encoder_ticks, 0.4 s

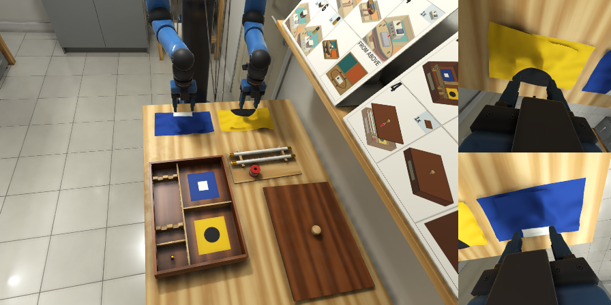R joints -9 4 95 0 -99 11, 458 -154 872, 0 0 -100, -4 -100 0, 58. L joints -13 7 91 0 -99 11, 470 125 871, -1 0 -100, -4 -100 0, 56. Torso joints 776. Base. Camera 1244 -258 1619, -56 25 -79, 24 96 13
1943,2096,3129,2048,920,2176,58,1900,2130,3086,2051,924,2168,56,776,0,0,2048

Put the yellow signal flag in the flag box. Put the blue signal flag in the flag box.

1943,2098,3123,2047,925,2176,58,1899,2133,3078,2050,930,2169,58,776,0,0,2048
